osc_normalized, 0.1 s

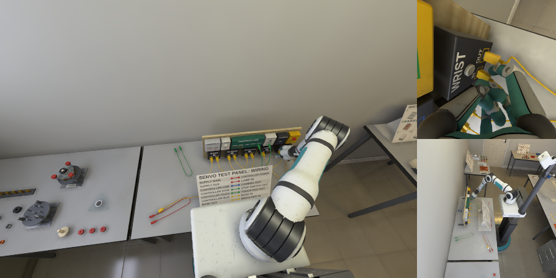R 551 -429 870, 49 -5 -87, -69 59 -42, 28, tips 0 33 86, 20 -8 147, -6 -11 125, -14 17 144, 18 6 101. Base. Camera 15 173 1875, 59 -9 -80, -14 -99 0

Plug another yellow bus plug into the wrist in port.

[0.000, 0.000, 0.000, 0.000, 0.000, 0.000, 0.57, 0.000, 0.000, 0.000, 0.000, 0.000, 0.000, 0.000, 0.000, 0.000, 0.000, 0.000, 0.000, 0.000, 0.000, 0.000, 0.000, 0.000, 0.000]
